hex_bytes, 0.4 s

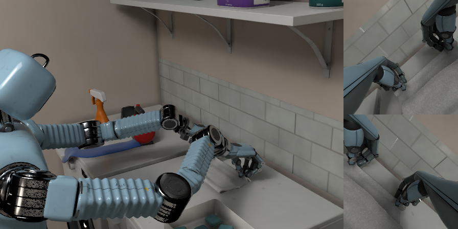R 208 662 1213, 4 100 2, 83 -4 56, 0, tips 16 78 127, 25 94 127, 6 94 128, -11 90 122, -28 93 107. L 126 662 1360, 4 100 2, -92 5 -38, 0, tips 16 -81 126, 25 -97 127, 6 -97 128, -11 -91 122, -28 -94 106. Camera 695, -2 34 94, 100 6 0

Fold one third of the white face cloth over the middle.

80E78574B73C80A7ECFFF80080080080080080080080080080080080080080080081187B7548A180A819FFF800800800800800800800800800800800800800800800
